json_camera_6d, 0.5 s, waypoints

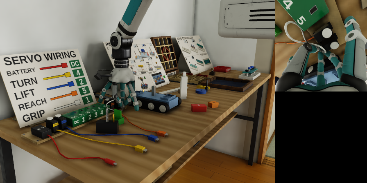R -63 46 1028, 0 97 25, 57 -21 80, 11, tips 0 -13 146, 93 -30 143, 9 13 147, -8 8 145, -93 -30 143. Base. Camera 342, 0 -97 -26
{"arm": {"position": [-0.063, 0.046, 1.028], "rotation": [-0.825, -0.142, 0.547, 0.565, -0.210, 0.798], "gripper": 0.011, "thumb": [0.000, -0.013, 0.146], "index": [0.093, -0.030, 0.143], "middle": [0.009, 0.013, 0.147], "ring": [-0.008, 0.008, 0.145], "little": [-0.093, -0.030, 0.143]}, "base": [0.000, 0.000, 0.000]}

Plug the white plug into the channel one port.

{"arm": {"position": [-0.060, 0.043, 1.024], "rotation": [-0.825, -0.145, 0.546, 0.565, -0.211, 0.798], "gripper": 0.000, "thumb": [0.000, -0.009, 0.144], "index": [0.093, -0.031, 0.143], "middle": [0.005, 0.008, 0.144], "ring": [-0.005, 0.008, 0.144], "little": [-0.093, -0.031, 0.143]}, "base": [0.000, 0.000, 0.000]}
